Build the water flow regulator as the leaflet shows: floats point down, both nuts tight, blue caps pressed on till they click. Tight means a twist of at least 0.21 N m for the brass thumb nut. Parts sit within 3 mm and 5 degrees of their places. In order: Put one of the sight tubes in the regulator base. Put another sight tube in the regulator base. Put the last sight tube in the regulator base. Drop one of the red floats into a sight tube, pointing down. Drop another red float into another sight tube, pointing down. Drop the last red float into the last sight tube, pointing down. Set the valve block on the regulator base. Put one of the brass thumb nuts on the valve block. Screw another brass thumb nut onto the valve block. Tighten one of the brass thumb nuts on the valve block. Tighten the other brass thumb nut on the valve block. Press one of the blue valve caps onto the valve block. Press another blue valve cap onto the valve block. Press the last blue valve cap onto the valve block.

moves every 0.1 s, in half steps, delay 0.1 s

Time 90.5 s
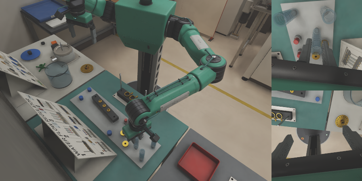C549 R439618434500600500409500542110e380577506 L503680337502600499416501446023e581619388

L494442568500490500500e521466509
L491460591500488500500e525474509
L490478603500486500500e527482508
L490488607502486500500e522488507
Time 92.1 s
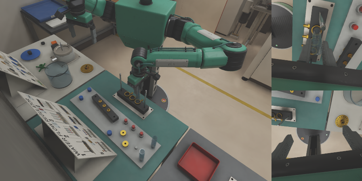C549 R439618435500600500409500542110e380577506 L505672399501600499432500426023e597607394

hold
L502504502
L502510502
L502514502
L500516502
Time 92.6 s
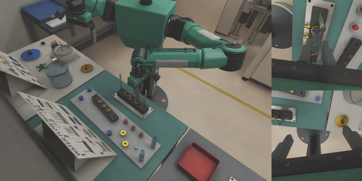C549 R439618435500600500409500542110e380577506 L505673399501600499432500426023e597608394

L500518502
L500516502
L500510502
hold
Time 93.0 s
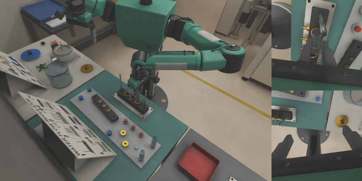C549 R439618435500600500409500542110e380577506 L505677399501600499432500426023e597610393

hold
hold
L502502502500500500517
hold
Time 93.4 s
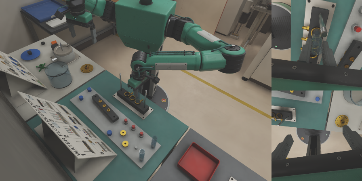C549 R439618435500600500409500542110e380577506 L505677399501600499432500426023e597610393

hold
hold
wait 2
L500480502
L500460502
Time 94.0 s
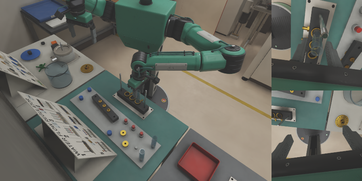C549 R439618435500600500409500542110e380577506 L506678399501600499432500426040e597610393

L502430498e505468510
L505412490e509460513
L510412467
L517430443500500500508
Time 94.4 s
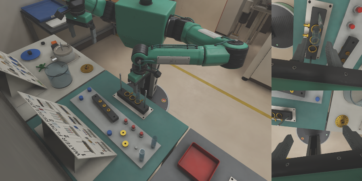C549 R439618435500600500409500542110e380577506 L506665398501600499433500426040e599604395

L525462420
L531490408
L530512404
L528524404e506520496
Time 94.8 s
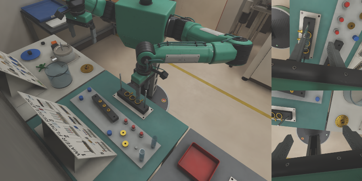C549 R439618435500600500409500542110e380577506 L510656383501600499433500426048e602604396

L529534408e500520494
L529538410e500522494
L529540410
L527542410
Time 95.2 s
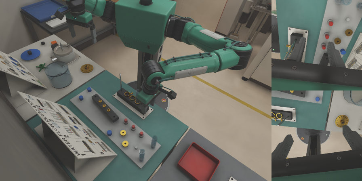C549 R439618435500600500409500542110e380577506 L516662362501600500433501426048e603608395

L527544412
L525544418
L518538439
L510528463
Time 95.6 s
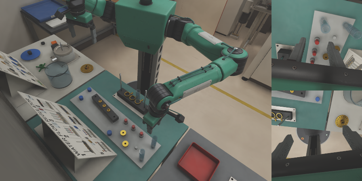C549 R439618434500600500409500542110e380577506 L522672344501600500433501426048e601614393

L503514484
hold
L500498502
hold
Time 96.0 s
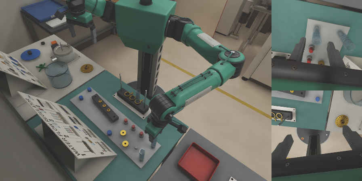C549 R439618435500600500409500542110e380577506 L523676338501600499432500426048e599616392

L500500502
L498506502
L498516504e494502498
L500528504
L500536502
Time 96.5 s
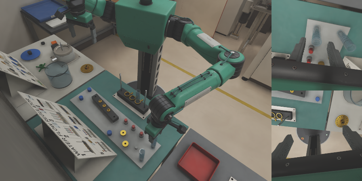C549 R439618435500600500409500542110e380577506 L523678338501600499432500426048e599617392

L500534502
L500522502
L500510502
hold
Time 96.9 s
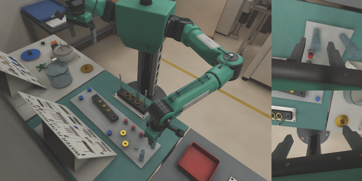C549 R439618434500600500409500542110e380577506 L523685338501600499432500426048e599619392

hold
L500498502500500500460
L500498502500500500460
L500498502500500500460
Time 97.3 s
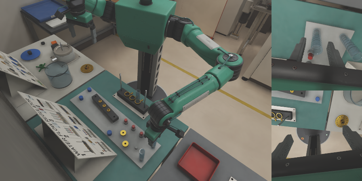C549 R439618435500600500409500542110e380577506 L523685338501600499432500426035e599620392

L500496504500500500475
hold
hold
L500498502
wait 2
L500480502
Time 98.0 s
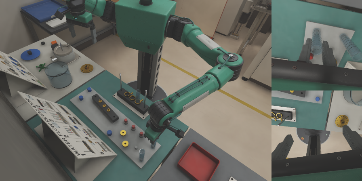C549 R439618435500600500409500542110e380577506 L523685338501600499432501426023e599620392

L498460506
L489446521
L478446541e494472502
L464454566e496472504
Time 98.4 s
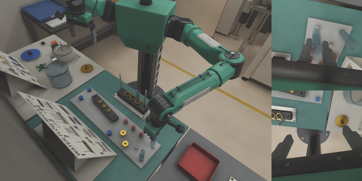C549 R439618435500600500409500542110e380577506 L522677341501600499432500426023e600617392

L455466585e494478502
L450476593e486484499
L448480593e482486497
L448484595e478484497
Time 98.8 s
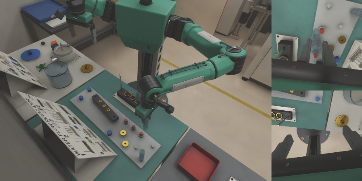C549 R439618435500600500409500542110e380577506 L512671358501600499433500426023e599612393

L448484595
L448482595
L448482595
L454488597
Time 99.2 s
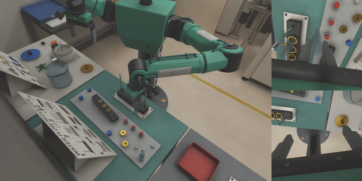C549 R439618435500600500409500542110e380577506 L501668377501600499433500426023e594608393

L462494600
L480506601e476486499
L498520596
L514524571
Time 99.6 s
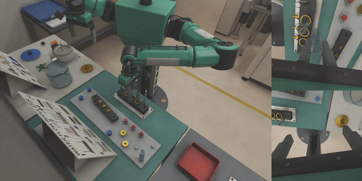C549 R439618435500600500409500542110e380577506 L495668398501600498433500426023e588605392

L519522545
L515512519
L506504508
hold
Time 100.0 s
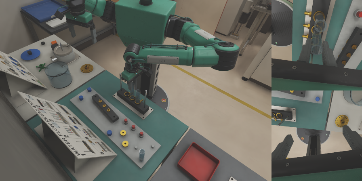C549 R439618435500600500409500542110e380577506 L498672406501600499432500426023e589606392

hold
L500504502
L502512500
L502516500
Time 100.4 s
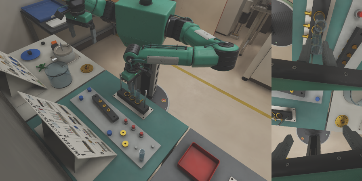C549 R439618435500600500409500542110e380577506 L498673406501600499432500426023e589606392

L500516502
L500518502
L502516502
L502510502
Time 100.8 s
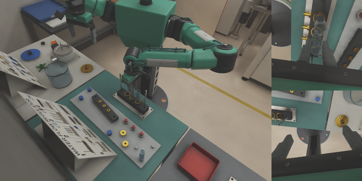C549 R439618435500600500409500542110e380577506 L498677406501600499432500426023e588608391

hold
hold
hold
L500502502500500500517
hold
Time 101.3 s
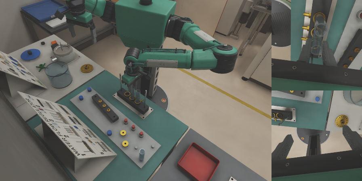C549 R439618435500600500409500542110e380577506 L498677406501600499432500426023e589609391

hold
hold
hold
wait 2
L502478502
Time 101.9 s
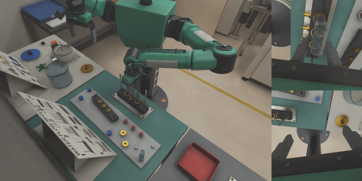C549 R439618435500600500409500542110e380577506 L498678406501600499432500426040e588609391

L502456500500502500500
L503432488500508500500
L504420470500518500500e511468511
L508432439500532500500
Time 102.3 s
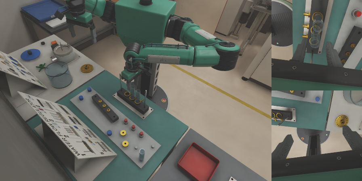C549 R439618435500600500409500542110e380577506 L498668404501600499430500429040e590606392

L513454415500546500508
L516478399500554500500
L516492395498558500500
L516502395498558500500e498518494
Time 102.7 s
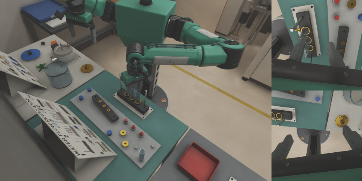C549 R439618435500600500409500542110e380577506 L501659386501600499410500457048e593605393

L516508395498558498500e490516493
L516512397498558498500e485520491
L514516397498558500500e479524489
L514518395498558500500e475524489
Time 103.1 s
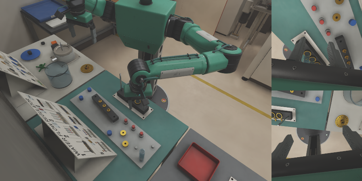C549 R439618435500600500409500542110e380577506 L504661363502600499400501497048e593609392

L514522397498558500500e467526488
L514524397498558500500e461524488
L514526399498556500500e455524489
L514532401498554500500e449526489
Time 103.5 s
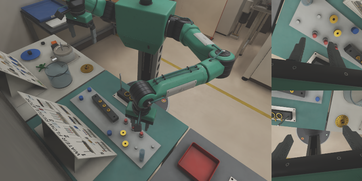C549 R439618435500600500409500542110e380577506 L506666341501600500408501539048e587614390

L510538407498552500500e441528490
L508540433498538500500
L504534462498522500500
L501520486498510500500
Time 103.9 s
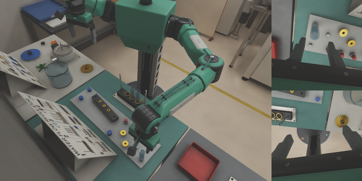C549 R439618434500600500409500542110e380577506 L509674324501600500424501565048e578619388

L500504498
L500498502
hold
hold
hold
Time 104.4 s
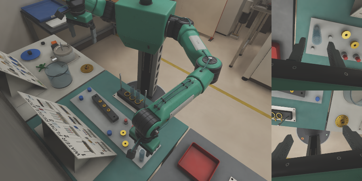C549 R439618435500600500409500542110e380577506 L509675323501600500426501567048e576621388

L500508502
L500518502
L500530502
L500536504
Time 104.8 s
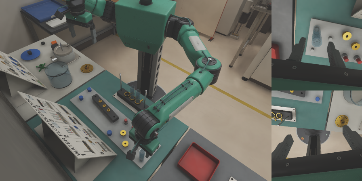C549 R439618435500600500409500542110e380577506 L508678322501600500426501567048e576622388

L500532504
L500522502498500500500
L500510502
hold
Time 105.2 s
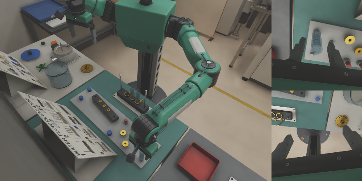C549 R439618435500600500409500542110e380577506 L508685322501600499426501567048e576625387

hold
L500498502500500500460
L500498502500500500460
L500498504500500500460
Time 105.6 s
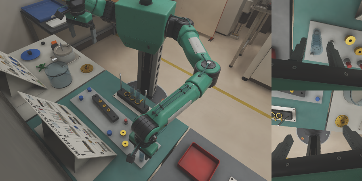C549 R439618435500600500409500542110e380577506 L508685322501600499426502567034e577625387

L500498504500500500476
hold
hold
L500478502
L500458506500504500500
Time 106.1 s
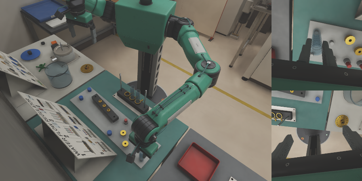C549 R439618435500600500409500542110e380577506 L508685323501600499426502567023e577626387

L494444528500516500500e506472504
L483446557500528500500e514468503
L475456582500542498500
L470470600500554500500
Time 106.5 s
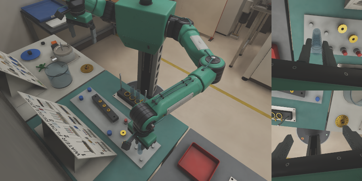C549 R439618435500600500409500542110e380577506 L506675330501600499437502577023e579620388

L466480608502558500500
L466484608502558500500
L466486608502560500500e504490502
L467486610502560500500e500488502
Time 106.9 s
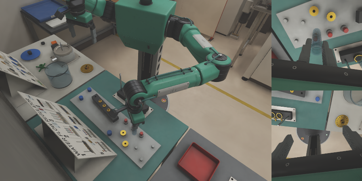C549 R439618435500600500409500542110e380577506 L499671352501600498474502596023e585618389

L465486612502560500500e492492500
L465488610500560500500e486496499
L465488610500560500500e478496497
L467486610502558500500e474494498
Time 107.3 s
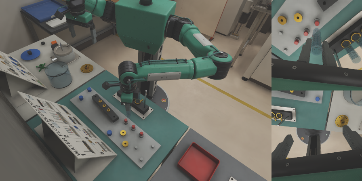C549 R439618435500600500409500542110e380577506 L492668375501600498517502598023e585615389

L471490612502556500500e472494498
L477496612502556500500e472498498
L493508611502548500500e480504497
L506520606500540500500e490510497
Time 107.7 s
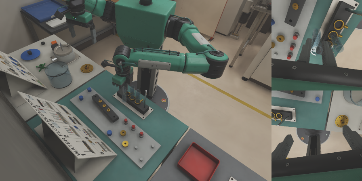C549 R439618435500600500409500542110e380577506 L487667398501600498555501583023e580614389

L519524581500524500500e500510498
L521524553502512500500
L516514525
hold
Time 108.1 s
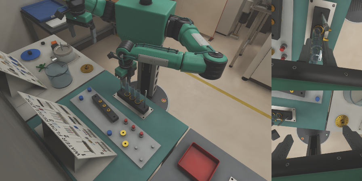C549 R439618435500600500409500542110e380577506 L490672413500600499568501573023e579615389

hold
hold
L500504502
L500512502
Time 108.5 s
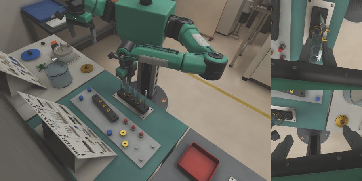C549 R439618435500600500409500542110e380577506 L490672413501600499568500574023e580616389

L502516502
L502516502
L500516502
L500516502
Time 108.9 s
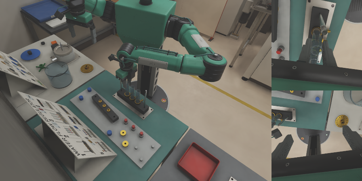C549 R439618435500600500409500542110e380577506 L490676413501600499568500574023e580618388

L500510502
hold
hold
hold
L502504502500500500517
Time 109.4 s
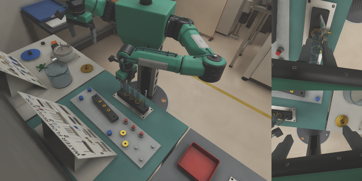C549 R439618435500600500409500542110e380577506 L490677413500600499568500574023e579619388

hold
hold
hold
hold
hold
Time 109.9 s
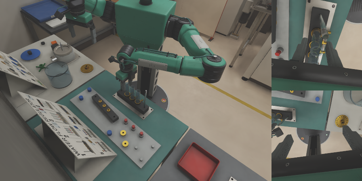C549 R439618435500600500409500542110e380577506 L490678413501600499568500574040e580619388

hold
L500476502
L502454500
L502434496
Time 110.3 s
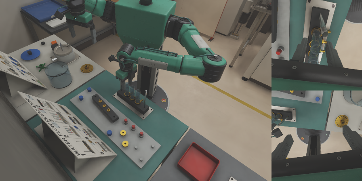C549 R439618435500600500409500542110e380577506 L490675413501600499568500574040e580618388

L501432484500500500503e504468506
L499460454e506478506
L500498426
L500532408
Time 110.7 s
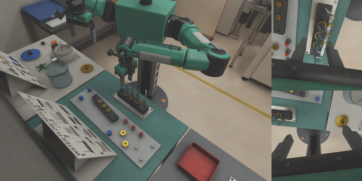C549 R439618435500600500409500542110e380577506 L490665406501600499568500574043e581612389

L500550404
L500562406498500500500
L501566412
L501572416e490536495
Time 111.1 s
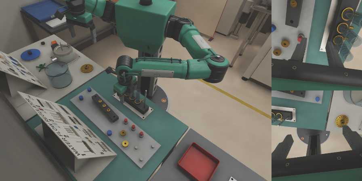C549 R439618435500600500409500542110e380577506 L490676386501600499568500574043e583619388

L499576424e486536495
L499568448e490532497
L500554474
L500526492
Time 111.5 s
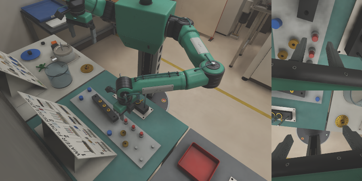C549 R439618434500600500409500542110e380577506 L489691372501600499568500574043e581626388

L500506500
hold
hold
L502510502
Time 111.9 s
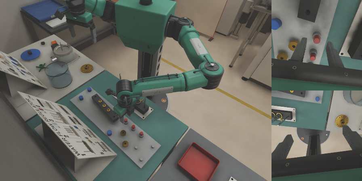C549 R439618435500600500409500542110e380577506 L489693372501600499568500574043e581628387

L502520502
L502526502
L500522502
L500514502
